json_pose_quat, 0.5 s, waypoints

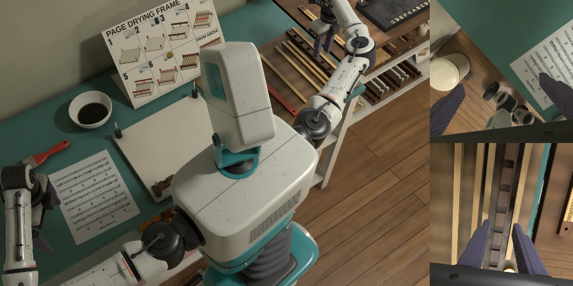R 375 -714 70, 0 0 -100, -14 -99 0, 38. L 353 405 213, 0 0 -100, 77 -64 0, 128. Base. Camera -356 416 1438, 42 -35 -84, -66 -75 -2
{"right": {"position": [0.375, -0.714, 0.070], "rotation": [0.000, -0.998, 0.070, 0.000], "gripper": 0.038}, "left": {"position": [0.353, 0.405, 0.213], "rotation": [0.001, 0.905, 0.425, 0.000], "gripper": 0.128}, "base": [0.000, 0.000, 0.000]}

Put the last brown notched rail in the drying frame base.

{"right": {"position": [0.375, -0.714, 0.036], "rotation": [0.000, -0.998, 0.070, -0.003]}}
